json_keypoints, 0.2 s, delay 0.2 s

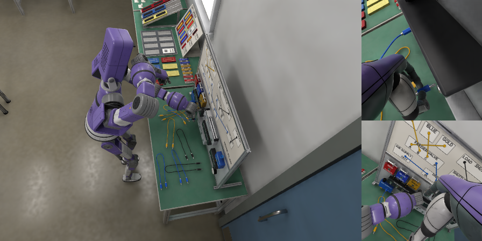R 291 6 504, 0 0 -100, 100 0 0, 72, tips 15 -12 123, 15 106 124, 6 44 74, -10 40 66. L 544 -9 55, 17 -35 -92, 3 -93 36, 0, tips 19 -35 106, 19 -56 108, 7 -45 63, -10 -43 56. Base. Camera 153 -886 1576, 17 50 -85, 98 -19 8
{"right": {"points": [291.0, 6.0, 623.9, 245.1, 6.2, 503.9, 337.0, 6.1, 503.9], "thumb": [15.1, -12.3, 123.0], "index": [15.3, 105.5, 123.8], "middle": [6.0, 43.6, 74.3], "ring": [-10.1, 39.8, 66.5]}, "left": {"points": [523.7, 33.0, 165.2, 544.5, -18.8, 58.4, 543.9, 0.3, 51.0], "thumb": [18.5, -35.1, 106.2], "index": [18.7, -55.7, 107.8], "middle": [6.6, -45.4, 62.6], "ring": [-10.0, -43.0, 55.9]}, "base": [0.0, 0.0, 0.000]}

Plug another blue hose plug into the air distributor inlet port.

{"right": {"points": [291.0, 5.9, 623.9, 245.3, 6.2, 503.9, 336.9, 6.0, 503.9], "thumb": [14.9, -11.9, 123.1], "index": [15.6, 105.6, 124.2], "middle": [6.0, 43.6, 74.1], "ring": [-10.1, 39.8, 66.4]}, "left": {"points": [527.4, 32.9, 163.2, 548.1, -18.7, 56.4, 547.6, 0.0, 49.1], "thumb": [20.1, -45.3, 101.0], "index": [20.6, -46.1, 102.2], "middle": [6.6, -45.5, 62.5], "ring": [-10.0, -43.0, 55.8]}, "base": [-0.1, 0.0, 0.000]}
